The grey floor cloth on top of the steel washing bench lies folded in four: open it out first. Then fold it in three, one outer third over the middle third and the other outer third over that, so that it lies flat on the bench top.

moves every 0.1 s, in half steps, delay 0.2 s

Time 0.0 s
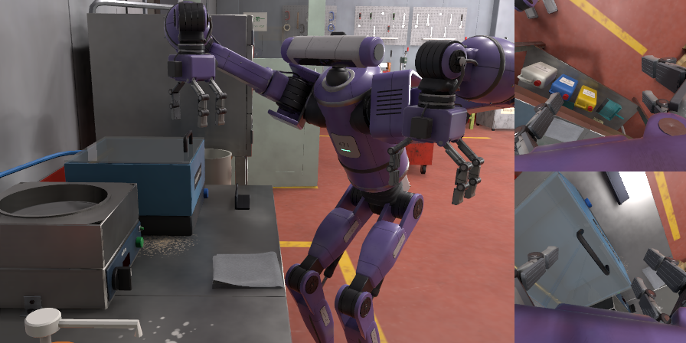C515 R457548548500600500571500430128e448501631 L578569474500600500571500430128e648521519

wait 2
L502500500
L504500498
L506498495
L507498493498500502500
L509498493
L513498492
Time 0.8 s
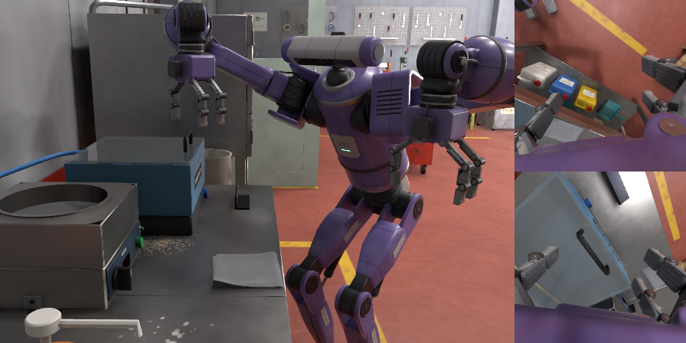C515 R457548548500600500571500430128e448501631 L579569473500600500571500430128e649521519

L515498490498500502500e510512503
L517498490e512518503
L517498488498502502500
L519500488498502504500
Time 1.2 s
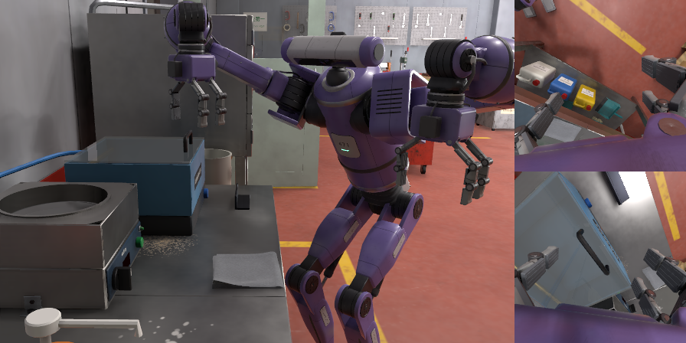C515 R457548548500600500571500430128e448501631 L582568471498600499571500430128e651524520

L519502488e513516505
L520504486498500504500e510522501
L518506486500502504500e510524501
L518510486501502506500e510526501
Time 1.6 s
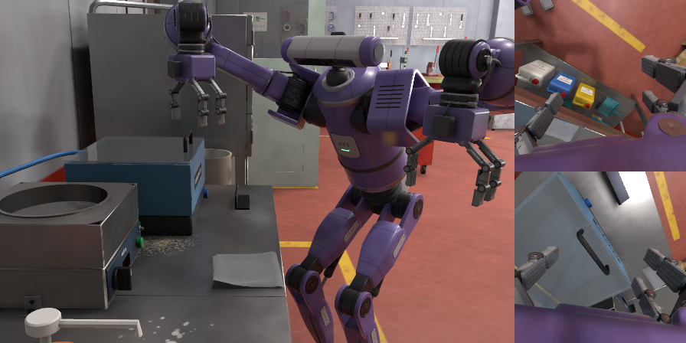C515 R457548549500600500571500430128e448501631 L586568469496600498570502429128e654527521

L517512486501502506500e510528501
L515516488501504506500e508532499
L509518489501506506500e506530499
L505522487501506506500e504534498
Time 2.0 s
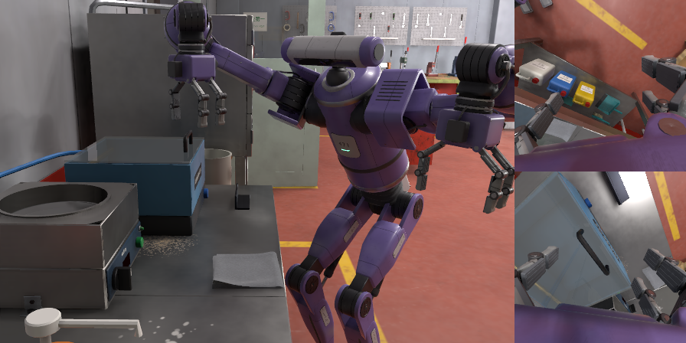C515 R457548548500600500571500430128e448501631 L590570466491600499569505428128e656533521

L501524488503508508500e499536494
L495526489503508508500e495542491
L489530491503510508500e490546487
Re500498502 L481530492503512508500e486544487
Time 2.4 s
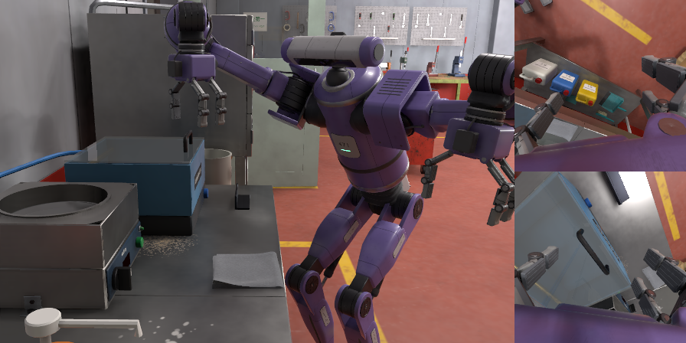C515 R457548548500600500571500430128e448501631 L591576463486599501564510424128e656541520

L475532493503512508500e480542484
L467532494503514508500e476544483
L459530495503516510500e469544479
L451528496503518510500e463544478
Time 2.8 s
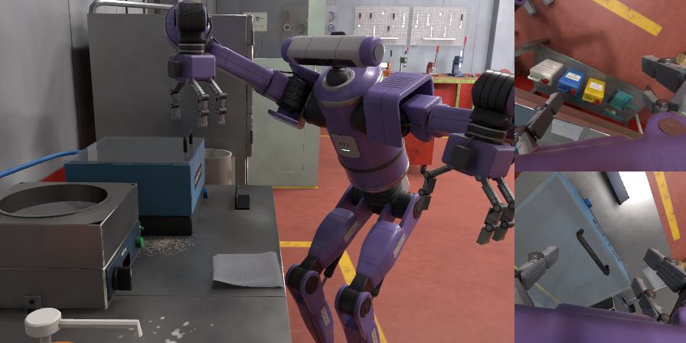C515 R457548548500600500571500430128e448501631 L586582461480598505556515419128e652550516

L443526498503520508500e457540477
L436524501501520506500e455534477
L430520504501522506500e451528475
L426514504501524508500e447524476
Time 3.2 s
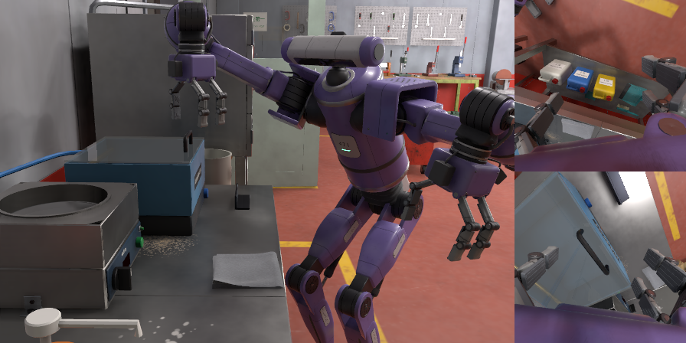C515 R457548548500600500571500430128e448501631 L575588461476596511543521412128e643559511

L422510507499526506500e445516476
L421508509496528504500
L419504511494530505500
L419500513494532503500e439500479
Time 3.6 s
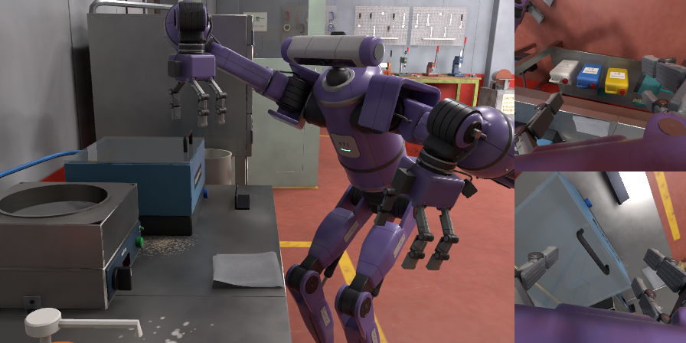C515 R457548548500600500571500430128e448501631 L558592462475596516524522406128e630563505

L423498515494536501500e441490481
L427494516492536501500e444486482
L432494518490536499500e446484484
L435492515490536499500e448478486
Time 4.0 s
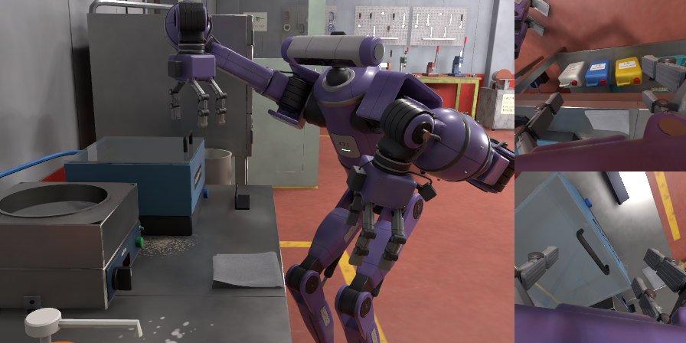C515 R457548548500600500571500430128e448501631 L541592465479596518499518402128e616561501

L441490515490536497500e448476488
L445488514490534497500e452472489
L451486512490532497500e455470491
L457484509490530497500e457470493
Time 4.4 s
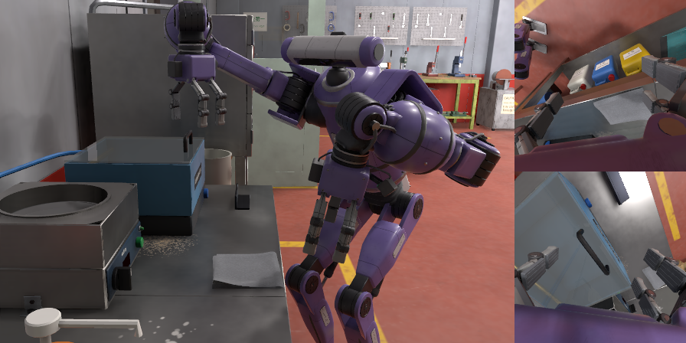C515 R457548548500600500571500430128e448501631 L527590468486598516472511405128e604556498

L461484509490528497500e465470496
L465484510489526495500e463470496
L469482508489524495500e468470498
L472482505489522495500e472472499
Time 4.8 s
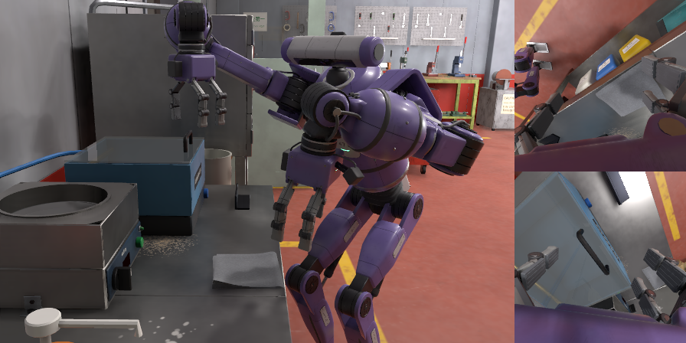C515 R457548548500600500571500430128e448501631 L518586470492599511451506413128e595550497

L476482505492520497500e478476501
L480484504494518497500e480474500
L484486502494514497500e486478502
L488488499494512497500e488480501
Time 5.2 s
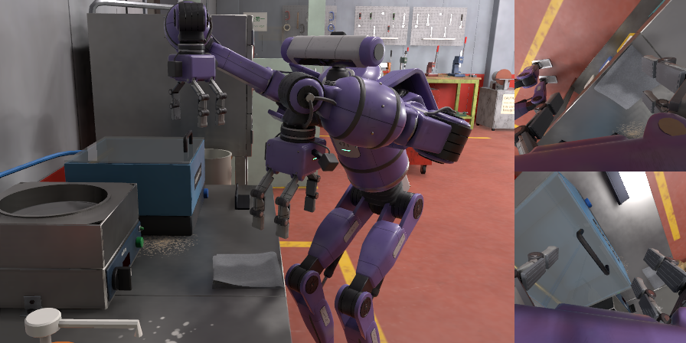C515 R457548548500600500571500430128e448501631 L512583472497600505438502422128e590544497

L490490501496510496500
L492492501496508498500
L494494501
L498496500498502500500
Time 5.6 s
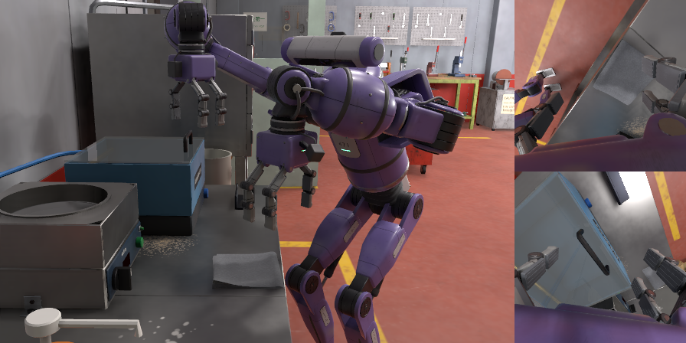C515 R457548548500600500571500430128e448501631 L510580472500600501431501428128e587541497

hold
hold
L490502497500500500473
L481504494500500500460
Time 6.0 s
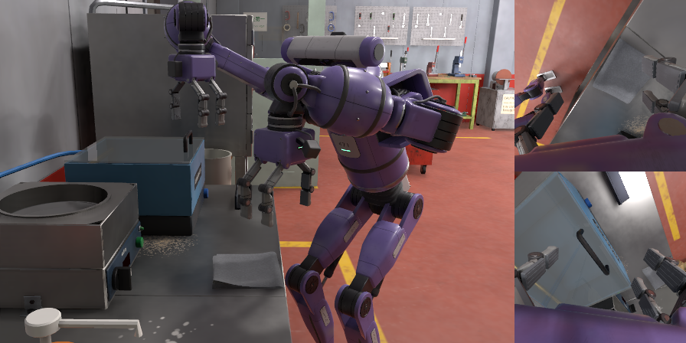C515 R457548548500600500571500430128e448501631 L509579472500600500430500429128e587540497

L473510493500500500460
L469514492500500500460
L467520492500500500460
L465524490500500500460
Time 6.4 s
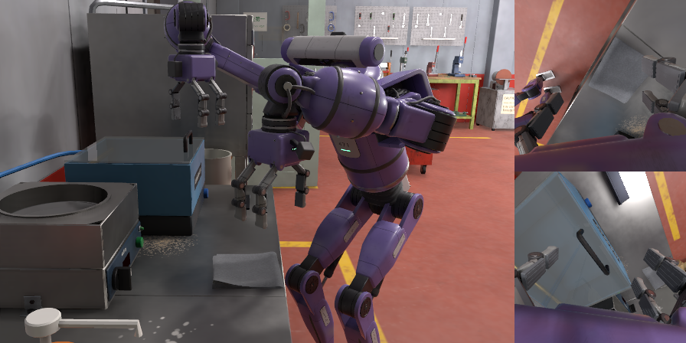C515 R457548548500600500571500430128e448501631 L505581471500600500430500429119e581541498

L465528490500500500460e462504506
L463530490498500500460
L467530492498500500460
L469532492498500500469
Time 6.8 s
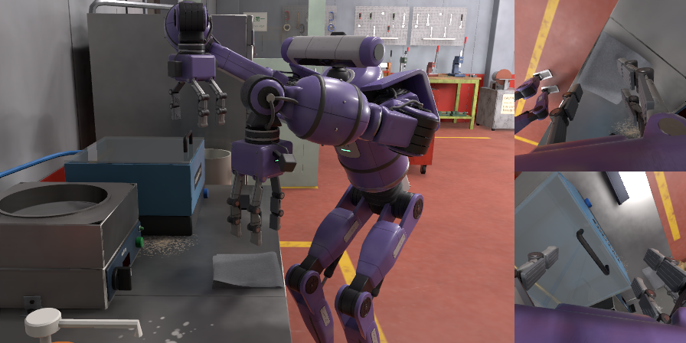C515 R457548548500600500571500430128e448501631 L497586468500600501430501429052e572543499

L473530493
L477528495
L487516495
hold
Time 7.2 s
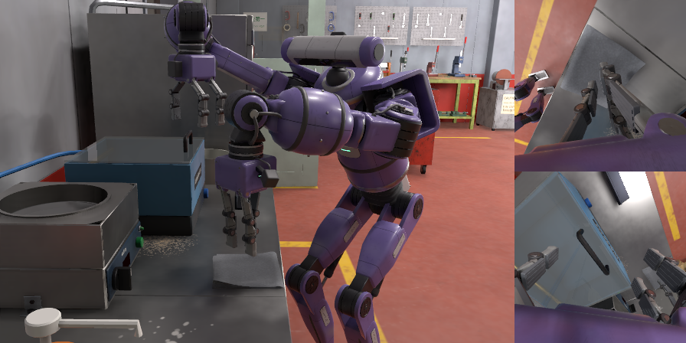C515 R457548548500600500571500430128e448501631 L490593467500600500430500429012e566546501

hold
hold
L506516501
L510530503
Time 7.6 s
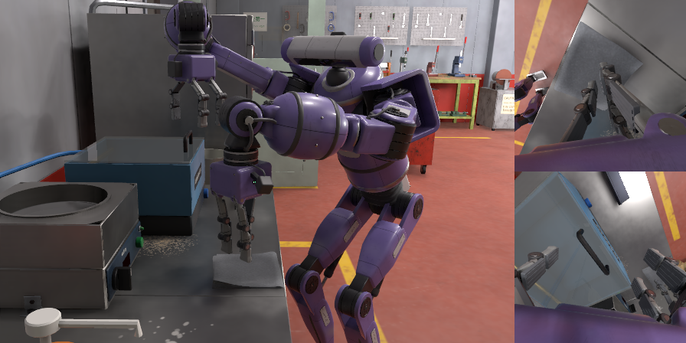C515 R457548548500600500571500430128e448501631 L489594467500600500430500429012e565546501

L514536502
L510532503
L506530503
L502524502
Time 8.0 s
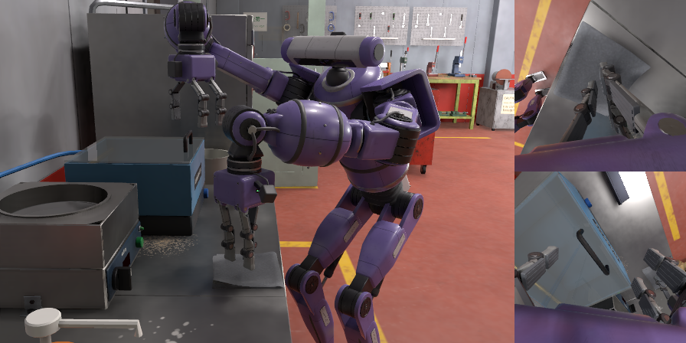C515 R457548548500600500571500430128e448501631 L492600467500600500430500429012e569550500

L502514500
hold
hold
L500508504502492498500
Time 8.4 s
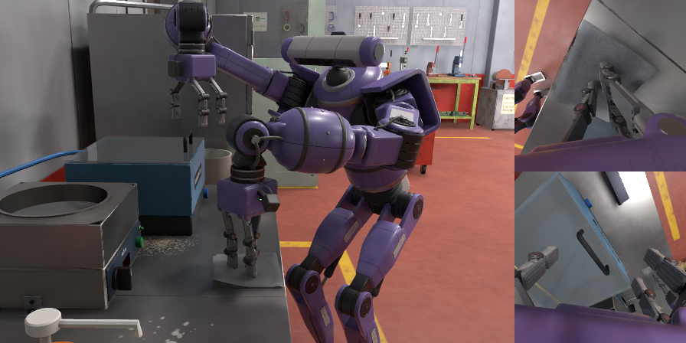C515 R457548549500600500571500430128e448501631 L492603467499600499430499429012e570551500

L499502508502482498500
L496502515502476500500
L495502523500476500500
L495502531500474500500e506498497
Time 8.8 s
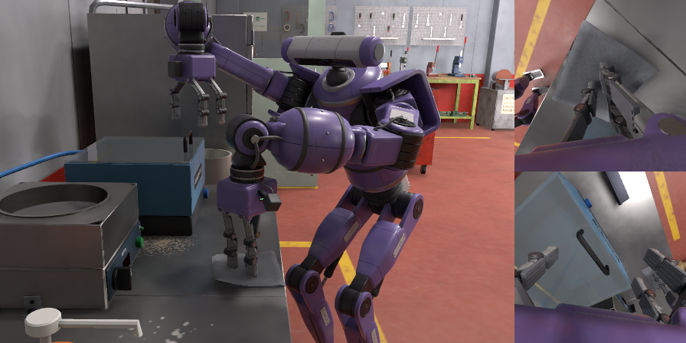C515 R457548548500600500571500430128e448501631 L492603468500600500436500423012e570551500

L494502535500472500500
L492502537500472500500
L490502539502470500500
L491502541502470500500
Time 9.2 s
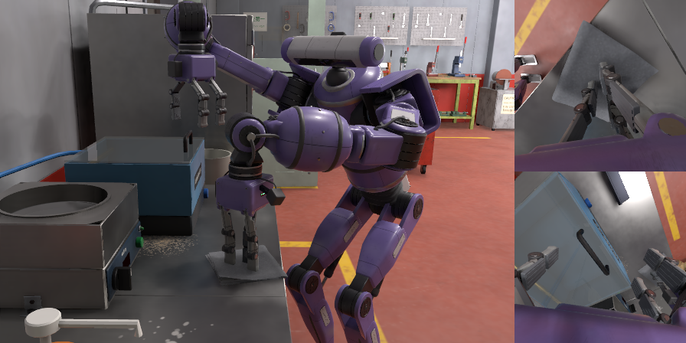C515 R457548548500600500571500430128e448501631 L491603475500600499453499412012e571551500

L493504541502470500500
L492502539500468500500
L492502537500468500500
L492502535502468500500
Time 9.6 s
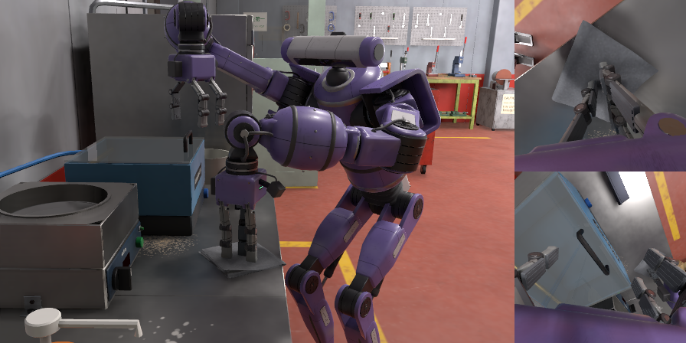C515 R457548549500600500571500430128e448501631 L489603484500600500474500403012e571553500

L493502531502468500500
L495504525502466500500
L496502519502466500500
L499502510500468500500
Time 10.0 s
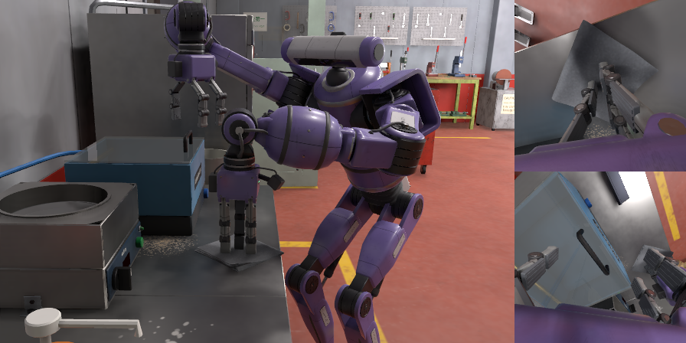C515 R457548548500600500571500430128e448501631 L487603491500600500499500400012e570554500

L498504504500468500500e500498500
L500502500502468500500
L500502498502470500500
L500504498500470500500
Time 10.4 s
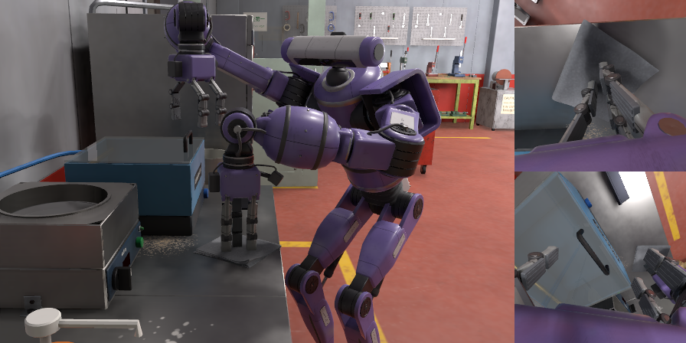C515 R457548549500600500571500430128e448501631 L487603493500600500524500403012e570554500

L500502500500470500500
L500502500500472500500
L500502500500472500500
L500502500500474500500
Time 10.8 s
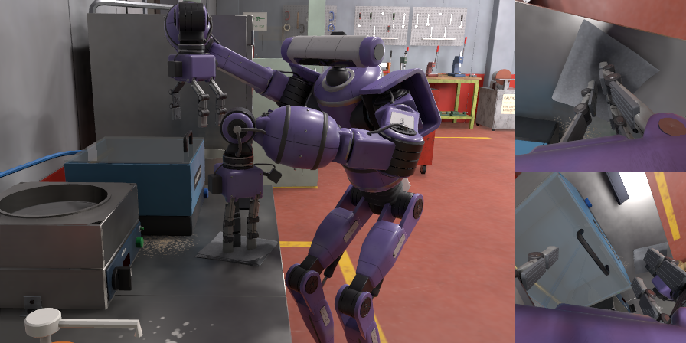C515 R457548549500600500571500430128e448501631 L487603493500600500545500411012e570555500

L500502498500476500500
L500502498500476500500
L500502498500478500500
hold
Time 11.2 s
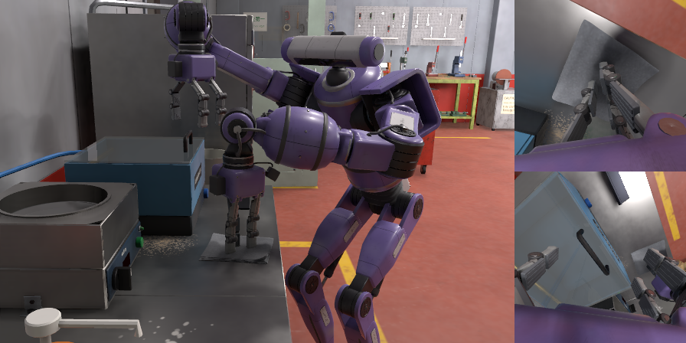C515 R457548549500600500571500430128e448501631 L487603493500600500562500421012e570555500

L500502498500496500500
hold
hold
R507502491498504500487 L500484500
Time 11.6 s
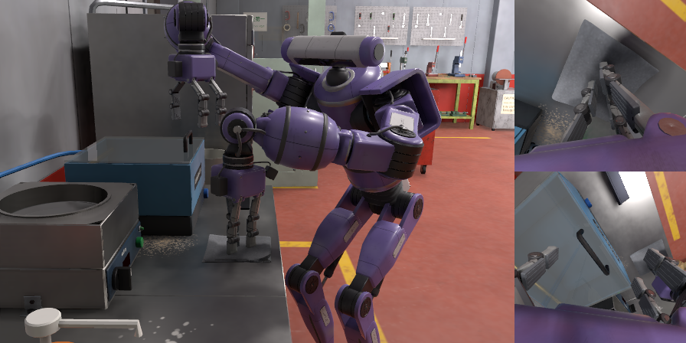C515 R457548549500600500571500430128e448501631 L487603493500600500568500427012e570555500

R514504480496508500474 L500466498500504500503
R519508476494510501500 L502464486500516502503
R519510474494510499462 L507476475503532506503e515480494
R521514469494512499500 L511484471503542508503
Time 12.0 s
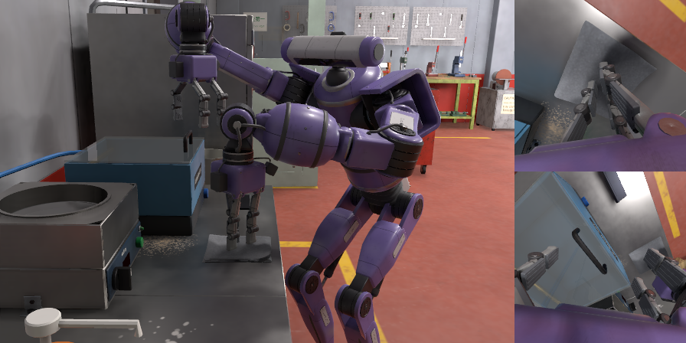C515 R459548546500600498568499427128e448501629 L487598492500600500566500425012e570553500

R524516467492514499460 L512486468501548508494
R526520465490514499467 L512488468501554510500
R532528460490514497469 L512486468501558512500
R535544454489516495500 L516490462499562512500
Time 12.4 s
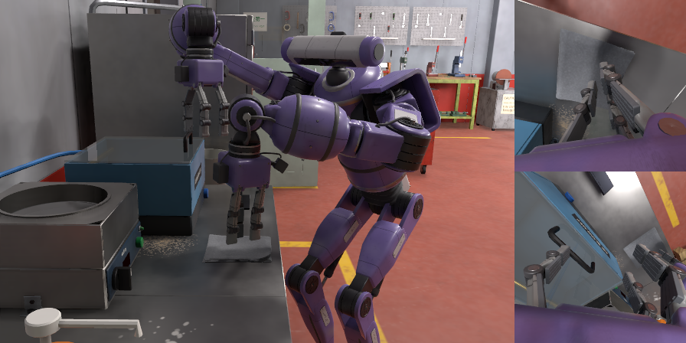C515 R463550540499600493561495421088e450501625 L489594486495600503538504408007e574551499

R529532456489516495487 L516492464498566514500
R530528460489516495500e506506481 L517490472496568517500
R532530460487518495481e508504479 L519492472494570517503
R533534456488518497500 L519496470492572517503
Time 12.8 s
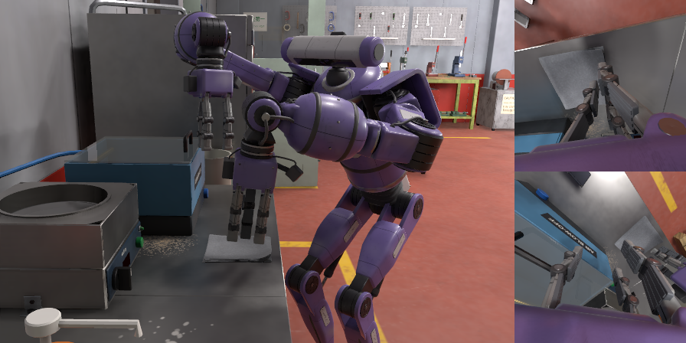C515 R470558530500599487551488415051e451503620 L493592479487599507490505401007e581550498

R531538454490518497482 L517500470492574519503e530498497
R531540456489518495500 L517498474490576521503
R533542458489516495482 L519500476486574522490
R533542458489516495500 L520502478484574522500
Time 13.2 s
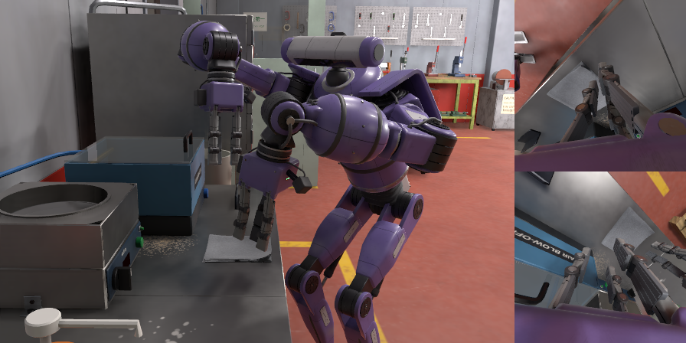C515 R477565521500598479538480410025e453506614 L496591473478597511440495420010e587550497

R531542456489518495482 L518504480484572522500
R531544458489516495500 L518508482482570522500
R532544460489516495500 L516510484480568522500
R530544462489516495500e513514472 L517510486480566522500
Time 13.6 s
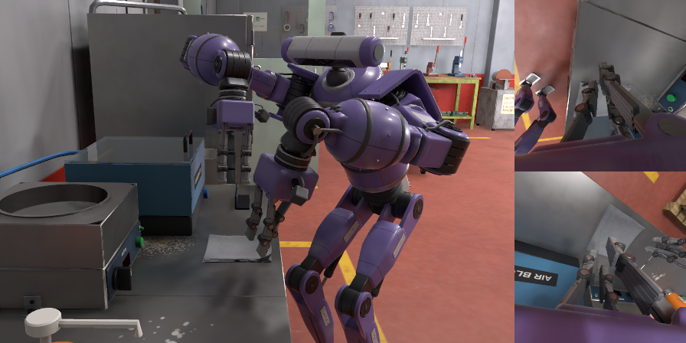C515 R484575511500596471525472407000e455510607 L501592468469594515410476465006e594553497

R528546463489514493500e513516472 L517510490480562522500
R524544465491514493500 L517512492480558522500
R523542469491512495500 L515514494480554522500e529510503
R523540469492512497500 L512516497480550520500e525508503
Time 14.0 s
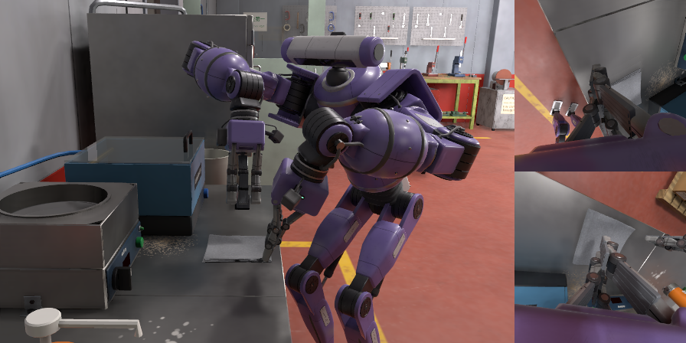C515 R491585503500594465513465407000e458514601 L504594465461590518410458515000e599556497

R521540471493512495500 L512516499482546518500e521510504
R519538476493510495500 L510516503484540516500
R516532480494506497500 L508516503487532514500
R509518489496504498500 L504510504493518509500
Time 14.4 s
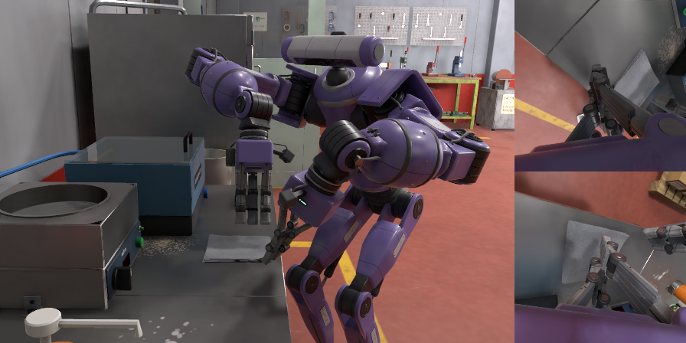C515 R496593496500592460503460408000e461519595 L507597465455587521429451551000e604558498

L502504502
R498500500
L500498500500500500500
hold
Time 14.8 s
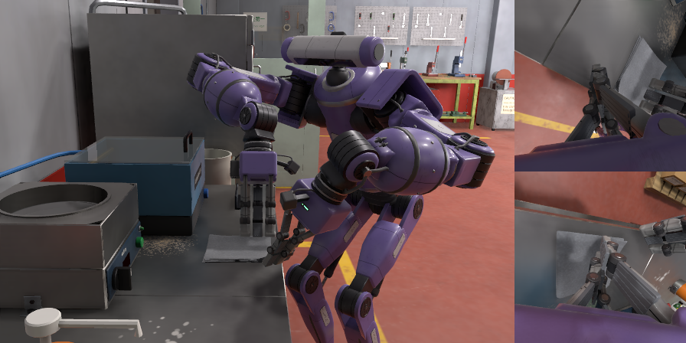C515 R497597494500591458500458409000e461520594 L508599465453585523439450561000e606559499

hold
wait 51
R500502498 L500502500
R501508490 L494506505
R500518482 L489512511
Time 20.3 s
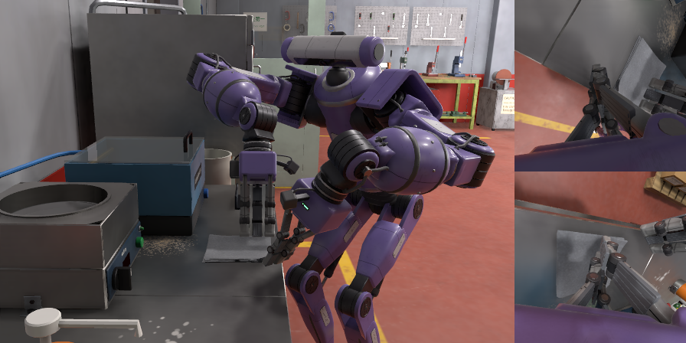C515 R497597494500591458500458409000e461520594 L508599465453585523439450561000e606559499

R499522476 L487516514
R499522478 L487516514
R501520488 L487508512
R502518496 L489502511
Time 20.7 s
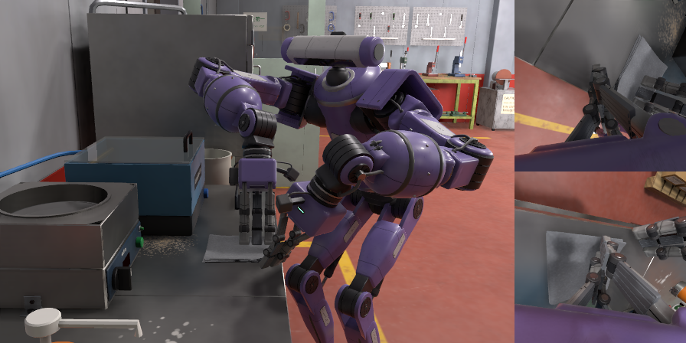C515 R497601490500591458500458409000e463524590 L506602468453585523438450561000e605561499

L487500512
R500504500 L485500514
L484500516
L484500518
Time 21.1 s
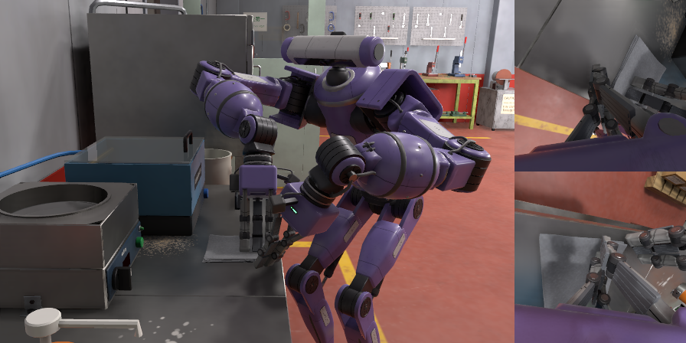C515 R497603489500591458500458409000e464526590 L503602470453585523438450561000e604562499

L484500516
L483502514
L489508509
L496512504
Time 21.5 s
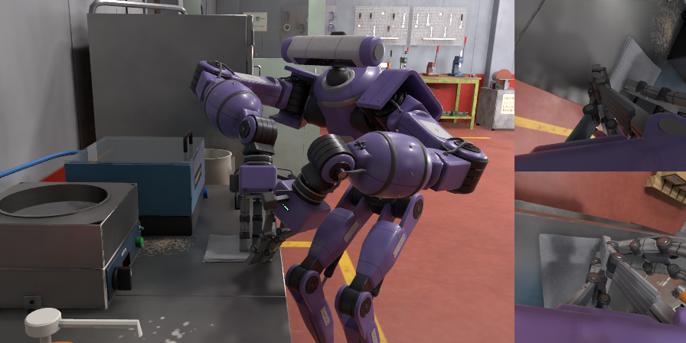C515 R497603489500591457500457409000e464526590 L499602474453585523439450561000e602562499

L500510500
hold
hold
hold
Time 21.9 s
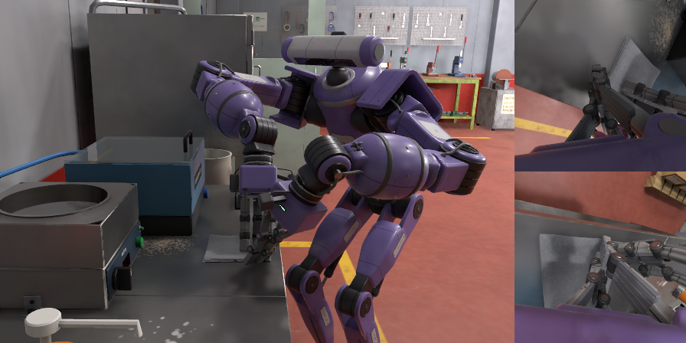C515 R497603489500590457500457410000e464526590 L499603474453585523439450561000e602563499

R498502518
R498502536
R498502553
R497502563
R498502567
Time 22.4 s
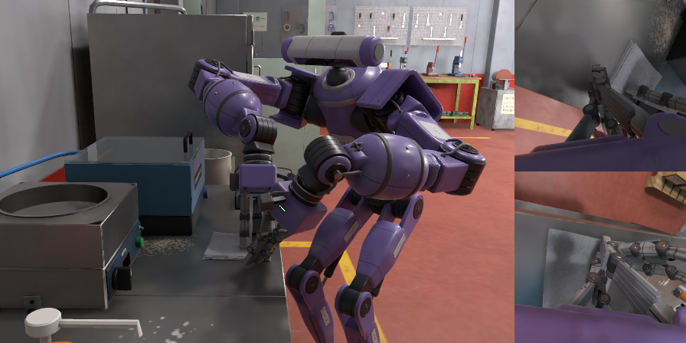C515 R497603495500590457500457410000e460524594 L499603474453585523439450561000e602563499

R498502567
R498502567e475480543
R498502567
R498502567
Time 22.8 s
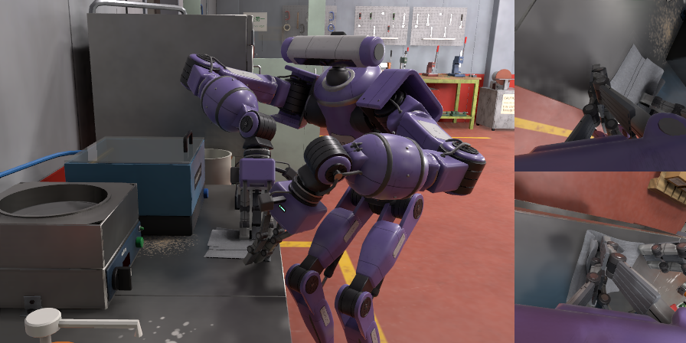C515 R497603509500590457500457410000e453520604 L499603474453585523439449561000e602563499

R498504567
R498504567
R497504563
R498502538
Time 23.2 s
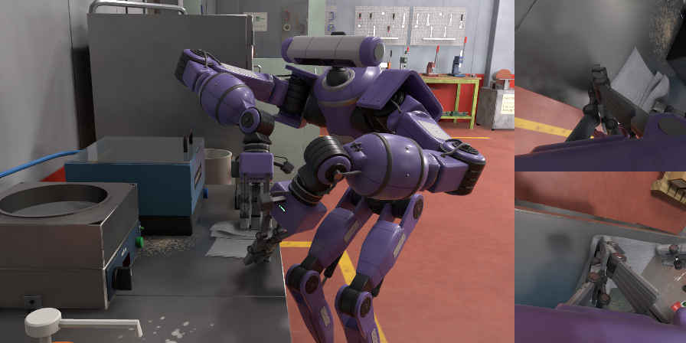C515 R496603524500590457500457410000e448518614 L499603475453585523439449561000e602563499

R499502512
hold
hold
hold
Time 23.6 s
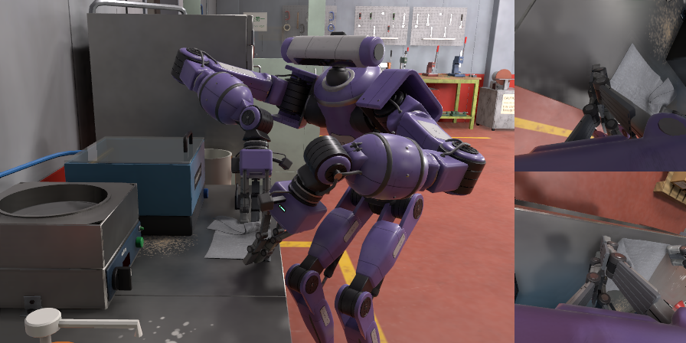C515 R496604531500590457500457410000e446517618 L499603474453585523439449561000e602563499

hold
hold
R500500496
hold
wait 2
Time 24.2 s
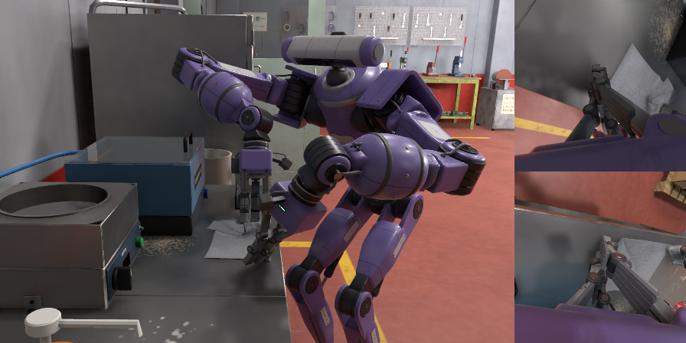C515 R496604530500591458500458409000e446517617 L499603475453585523439450561000e602563499

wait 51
R500498500
R500482500e504482504
R498464496502500500500
R492454481508502499500
R485452461514504498500
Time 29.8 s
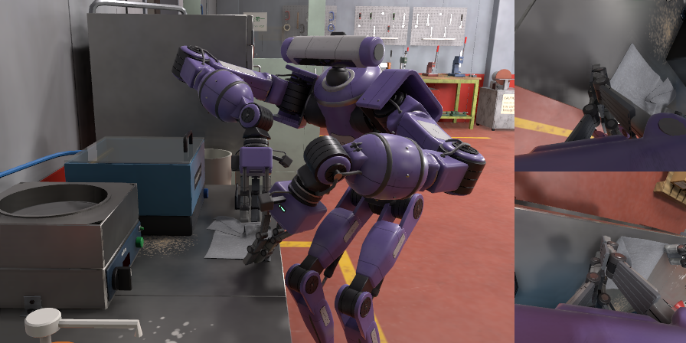C515 R496600530500591458500458409000e447514618 L499603475453585523439450561000e602563499

R480460446520506498500
R477472438524506499500
R476488434528506499500
R476502430528508499500
